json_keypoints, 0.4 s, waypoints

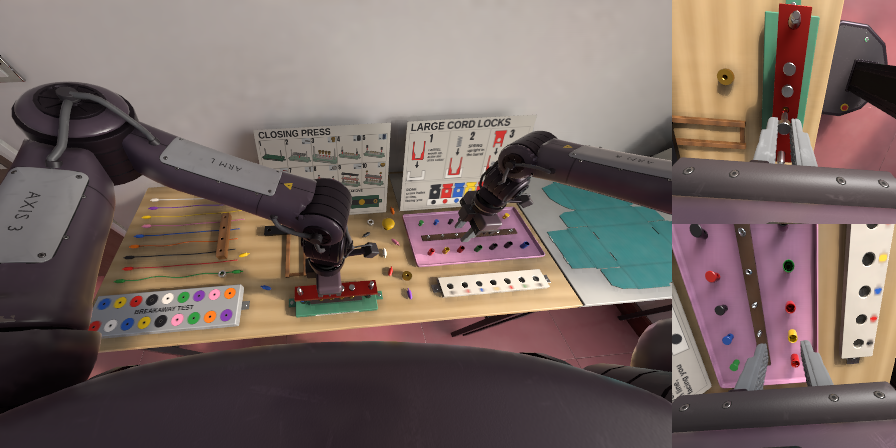R 475 -386 109, 0 0 -100, -100 -5 0, 37. L 321 7 141, 0 0 -100, -100 -5 0, 13. Base. Head -2 56. Camera 126 -6 691, 55 -1 -83, -3 -100 0
{"right": {"points": [474.7, -386.7, 228.5, 502.9, -384.6, 108.5, 446.3, -387.6, 108.6]}, "left": {"points": [320.7, 6.7, 261.3, 303.9, 6.2, 141.3, 337.4, 8.0, 141.3]}, "base": [0.0, 0.0, 0.000], "head": [-0.028, 0.981]}

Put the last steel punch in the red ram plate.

{"right": {"points": [475.2, -386.1, 228.4, 503.1, -384.2, 108.3, 446.4, -387.0, 108.5]}, "left": {"points": [319.0, 4.0, 256.7, 309.0, 3.3, 136.7, 329.4, 4.5, 136.7]}, "base": [-0.3, 0.3, 0.000], "head": [-0.030, 0.981]}
